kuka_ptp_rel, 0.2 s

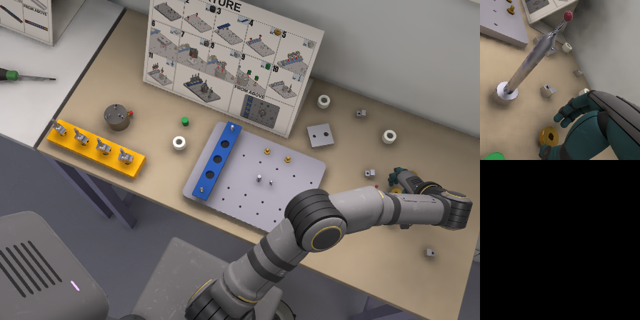R joints 19 50 -36 74 68 74 -111, 505 -250 26, 0 0 -100, 77 64 0, 36, tips 13 17 104, 18 65 105, 4 67 105. Torso joints 505. Base. Camera 9 -63 1126, 34 16 -93, 44 -90 1

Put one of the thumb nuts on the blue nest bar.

PTP_REL {A1 0.08, A2 0.31, A3 0.28, A4 0.25, A5 0.19, A6 -0.43, A7 -0.43}
GRIP(38.8)
SET_thumb({thumb_x -0.1, thumb_y -5.7, thumb_z 1.3})
SET_index({index_x 0.0, index_y 3.7, index_z 0.1})
SET_middle({middle_x 0.0, middle_y 0.2, middle_z 0.6})
